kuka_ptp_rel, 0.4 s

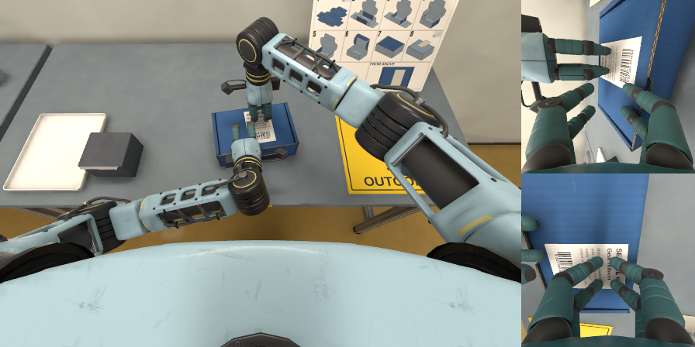R joints 65 2 -68 59 58 -93 41, 529 5 905, 0 0 -100, 98 18 0, 8, tips 19 -14 131, 19 10 131, -19 11 130, -19 -15 131. L joints 24 23 -75 119 -32 -92 83, 438 39 926, 88 9 -47, -45 -13 -88, 37, tips 19 27 132, 19 -26 131, -19 -27 131, -19 26 131. Torso joints 742. Base. Head 0 66. Camera 108 -1 1419, 41 0 -91, 0 -100 0

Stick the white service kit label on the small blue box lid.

R: PTP_REL {A1 -2.61, A2 3.09, A3 -0.61, A4 10.15, A5 -0.55, A6 -2.30, A7 5.99}
R: GRIP(9.5)
R: SET_thumb({thumb_x -0.4, thumb_y 1.5, thumb_z -0.5})
R: SET_ring({ring_x 0.0, ring_y 1.3, ring_z -0.6})
L: PTP_REL {A1 4.13, A2 27.14, A3 21.74, A4 5.46, A5 53.74, A6 21.18, A7 -7.10}
L: GRIP(39.1)
